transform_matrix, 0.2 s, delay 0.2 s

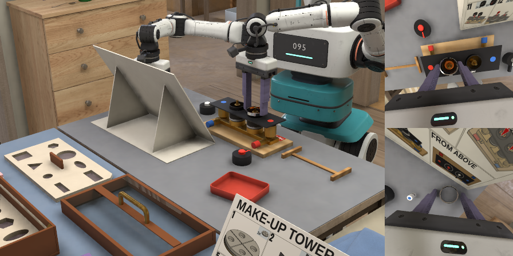R 416 -433 12, 0 0 -100, 22 -98 0, 77. L 446 15 108, 0 0 -100, -23 -97 0, 59. Base. Camera 1863 887 791, -72 -57 -41, -61 79 -3
right matrix: 0.977 0.215 -0.001 0.416 0.215 -0.977 0.000 -0.433 -0.001 0.000 -1.000 0.012; gripper: 0.077
left matrix: 0.973 -0.229 -0.002 0.446 -0.229 -0.973 -0.002 0.015 -0.002 0.003 -1.000 0.108; gripper: 0.059
base: 0.000 0.000 0.000

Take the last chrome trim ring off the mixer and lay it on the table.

right matrix: 0.977 0.215 0.001 0.416 0.215 -0.977 -0.003 -0.432 0.000 0.003 -1.000 0.011
left matrix: 0.973 -0.229 -0.001 0.467 -0.229 -0.973 -0.001 0.049 0.000 0.001 -1.000 0.159; gripper: 0.049
